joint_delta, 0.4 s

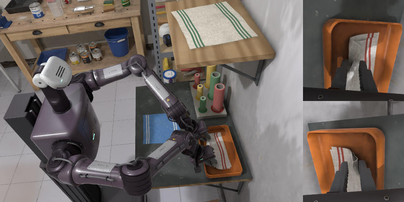R joints 103 22 -121 83 -48 -16 61, 671 -111 40, 57 0 -82, -82 1 -57, 18. L joints 103 8 -123 75 -50 -12 68, 671 33 39, 56 0 -83, 83 -2 56, 19. Torso joints 643. Base. Camera 472 -677 1114, -5 69 -72, 99 -5 -12

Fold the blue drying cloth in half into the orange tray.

R534508507531462528526500 L527514521532463521511500 B500500500
